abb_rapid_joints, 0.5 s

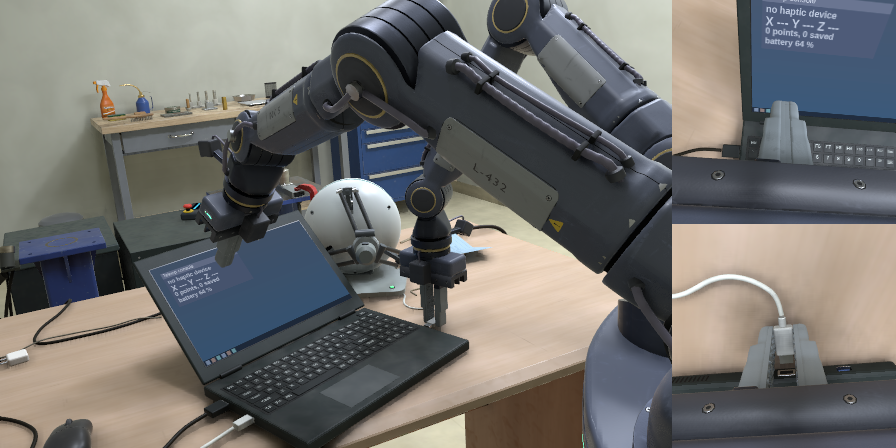R joints 24 41 -4 102 -30 31 113, 426 -382 770, 0 0 -100, -91 42 0, 15. L joints -28 65 4 54 -36 39 22, 681 -131 961, 52 -24 -82, -42 -91 0, 0. Torso joints 505. Camera 184 670 1262, 35 -89 -27, -94 -34 -8
T_ROB_R: MoveAbsJ [24.1,41.3,-4.4,101.8,-29.8,30.9,112.7], vmax, fine, tool0;
T_ROB_R: g_MoveTo 14.8;
T_ROB_L: MoveAbsJ [-28.2,65.5,4.5,53.7,-35.5,39.1,22.3], vmax, fine, tool0;
T_ROB_L: g_MoveTo 0.0;
Set_torso [504.5];

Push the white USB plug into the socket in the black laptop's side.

T_ROB_R: MoveAbsJ [21.7,42.1,-4.9,101.6,-29.7,31.0,114.7], vmax, fine, tool0;
T_ROB_R: g_MoveTo 0.0;
T_ROB_L: MoveAbsJ [-28.2,65.4,4.5,53.8,-35.5,39.0,22.3], vmax, fine, tool0;
